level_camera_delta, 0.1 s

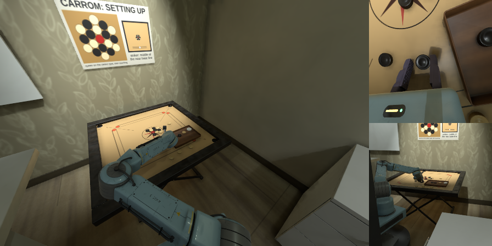R -147 609 647, -31 72 62, 89 0 45, 37. Base. Camera 1127, 0 56 83, 100 0 0

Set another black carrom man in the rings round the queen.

R500500500500500500500 B500500500
